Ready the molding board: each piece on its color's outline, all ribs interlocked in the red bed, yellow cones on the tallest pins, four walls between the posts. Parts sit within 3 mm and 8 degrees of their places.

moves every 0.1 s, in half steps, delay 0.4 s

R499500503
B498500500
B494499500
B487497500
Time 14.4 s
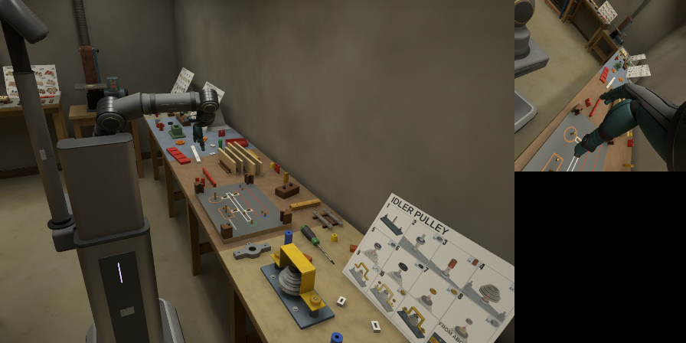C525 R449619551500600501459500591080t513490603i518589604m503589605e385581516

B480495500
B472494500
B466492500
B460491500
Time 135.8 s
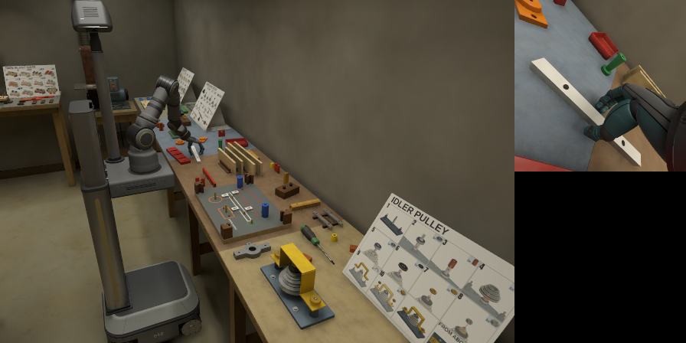C525 R414692708501600499595500532036t512515604i518564605m504564605e398585648

Rt500504500i500496500m500495500
Rt500504500i500495500m500495500
Rt500504500m500495500
Rt500499500i500495500m500500499
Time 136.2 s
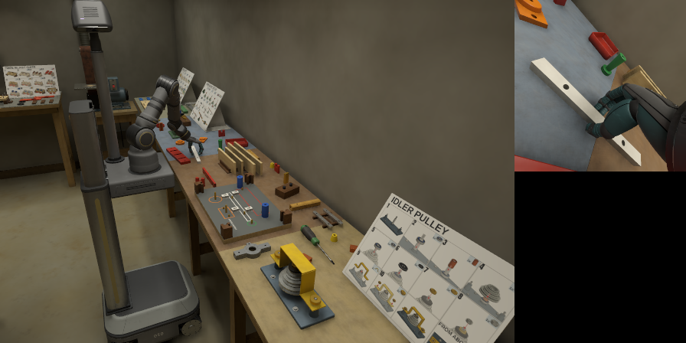C525 R414692708501600499595500532024t513521605i518559605m504557605e398585648

Rt500502499i500499500m500498499
Rt501507498i500498499m500497499
Rt501512497i500496498m500496499
Rt501513497i499494498m500496499
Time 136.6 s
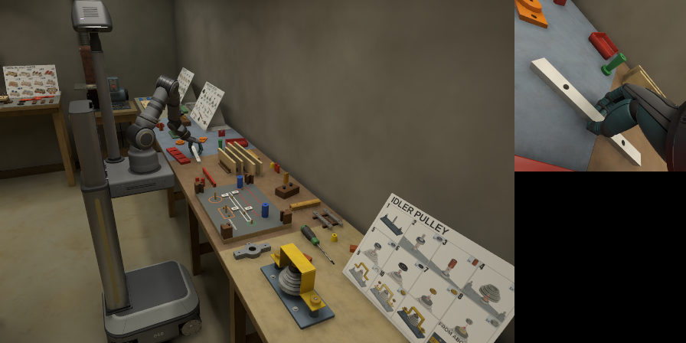C525 R414692708501600499595500532018t513523605i518554605m504554606e398585648

hold
Rm500495498
hold
R502498499
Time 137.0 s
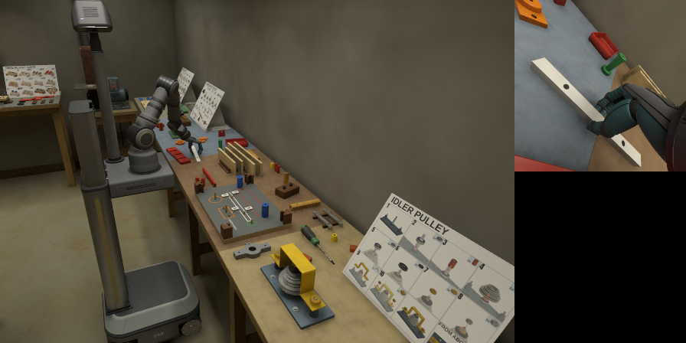C525 R414692708501600499595500532016t513524604i518553605m504553606e398585648

R502488499
R502476499
R502456499
R502440499
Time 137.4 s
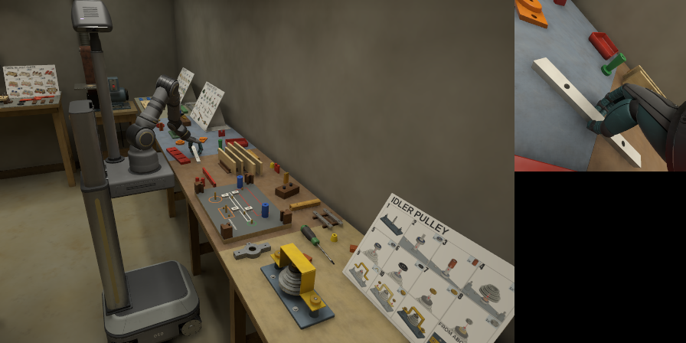C525 R414692708501600499595500532015t513525605i517553605m503553606e398585648

R503420498
R507404495
R512388489
R521382478
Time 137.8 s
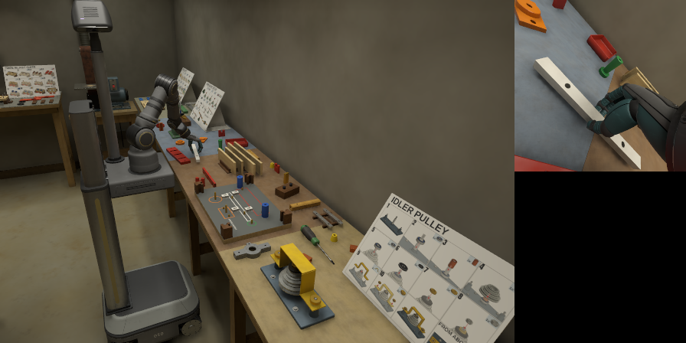C525 R414688708501600499595500532015t513525605i517553605m503553606e397583646

R537392455500498500500
R552410431
R564440410
R571464395500498500500
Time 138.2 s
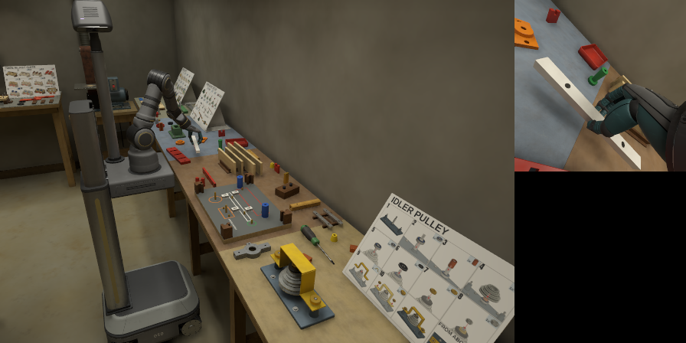C525 R415673707501600500595500532015t513525605i517553605m503553606e392577638

R577482389t499511497
R579490385499496498500
R579492385
R579492385499496498500
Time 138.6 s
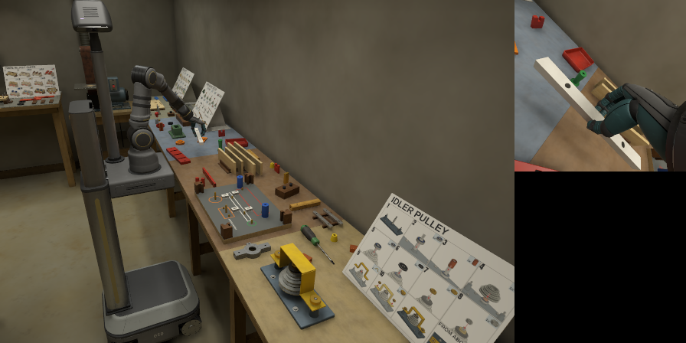C525 R423660697501600500595499533015t513525605i517553605m503553606e380570626

R579492385
R581492384
R580492383500498500500
R577492382500496500500
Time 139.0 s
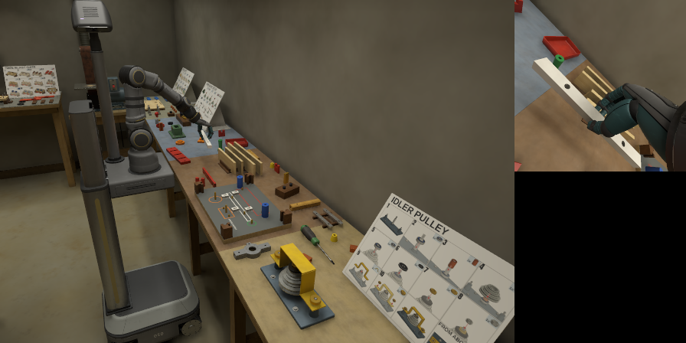C525 R435658680501600500594499534015t512525604i517553605m503553606e369569619

R573494380
R569496378499496498500
R564498374
R557498371
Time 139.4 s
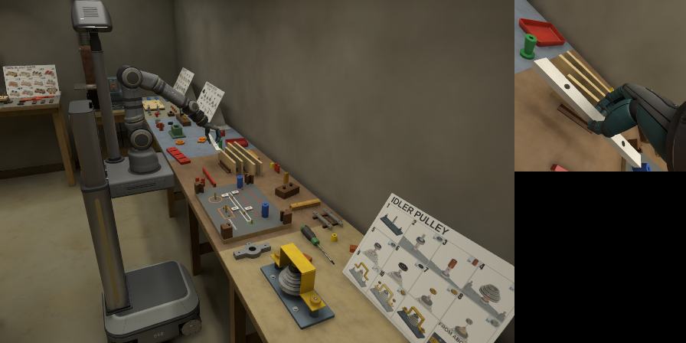C525 R447657662501600500594499535015t512525604i517553605m503553606e368569615

R552500367497496499500
R547502366
R543504364
R541504365499496498500
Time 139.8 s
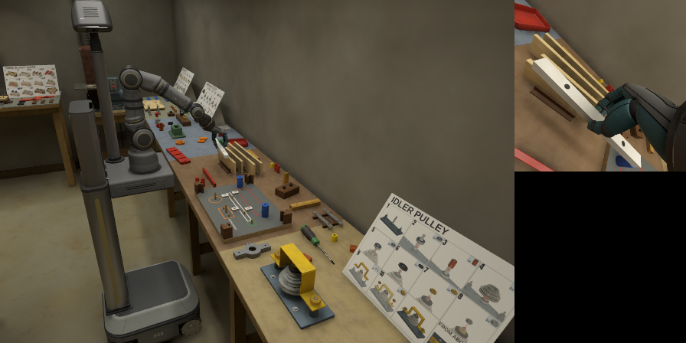C525 R458656643501600500593499537015t512525604i517553605m503553606e370569611

R541504365
R542502367
R544502366498496497500
R544500366
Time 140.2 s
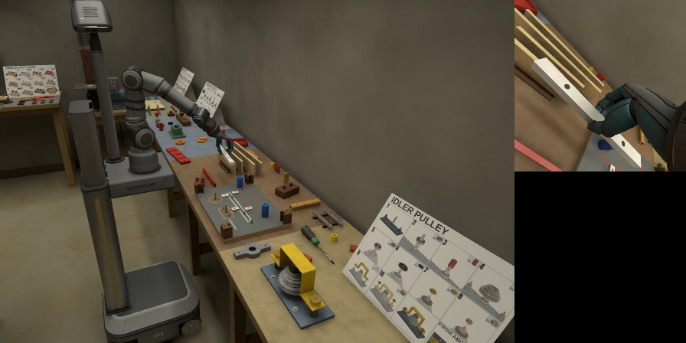C525 R465657623500600500592500538015t512525604i517553605m503553606e374569609

R542502367499496498500
R541504368
R539506369500498500500
R538508372
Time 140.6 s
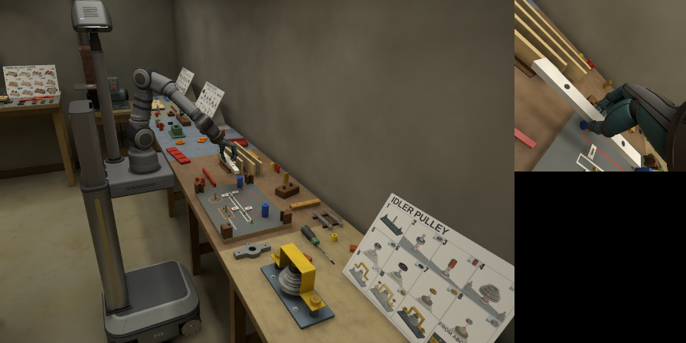C525 R470657605501600500592499540015t512525604i517553605m503553606e385570616

R536512379499498498500
R531520394499496498500
R525530413
R519538432
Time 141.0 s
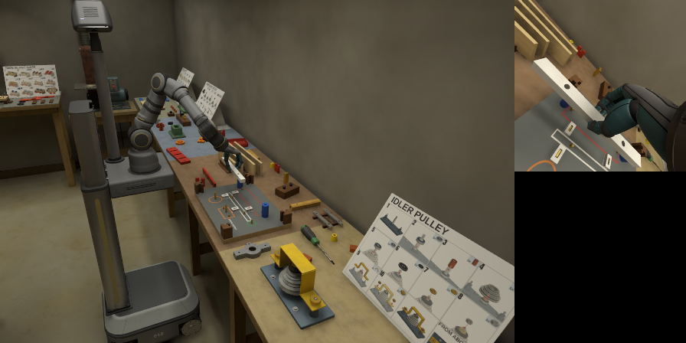C525 R477657584501600499591499541015t512525604i517553605m503553606e402577619

R514546449
R511550463
R507554476
R506556484
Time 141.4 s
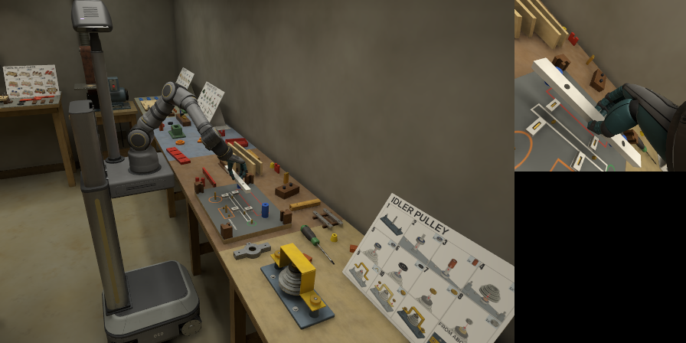C525 R482660567501600499590499543015t512525604i517553605m503553606e414585611

R503558491
R501558494
R499550496500500500500e519526492
R499540498
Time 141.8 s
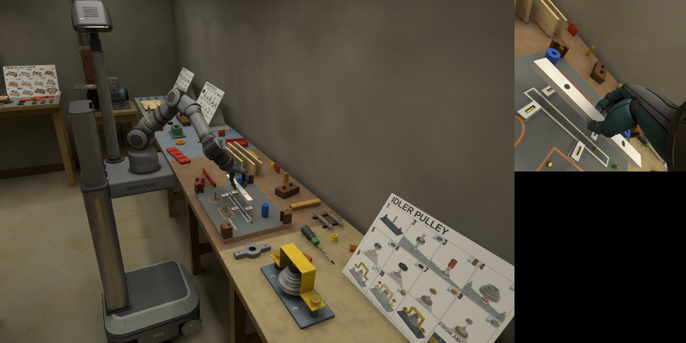C525 R484669559502600499590499543015t512525604i517553605m503553606e420591606

R500524500
hold
hold
hold
